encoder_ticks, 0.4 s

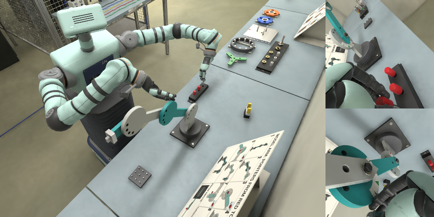R joints 103 44 -46 90 -137 80 45, 662 -6 306, 96 29 0, -14 47 -87, 2, tips 12 32 104, 18 46 105, 4 47 105. L joints 60 82 -28 85 144 -95 -24, 546 366 91, 4 1 -100, -35 94 0, 9, tips 12 -28 105, 18 -50 106, 3 -50 105. Torso joints 154. Base. Camera 1019 -381 831, -49 45 -75, 72 69 -6
3222,2552,1522,3072,487,2963,2555,2,12,32,104,18,46,105,4,47,105,2726,2980,1730,3017,3682,964,1774,9,12,-28,105,18,-50,106,3,-50,105,154,0,0,2048

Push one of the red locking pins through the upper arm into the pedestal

3209,2560,1528,3078,489,2957,2560,4,12,32,104,18,49,105,4,46,105,2692,2985,1790,3181,3504,1134,1771,0,14,-39,101,17,-41,103,3,-47,104,154,0,0,2048
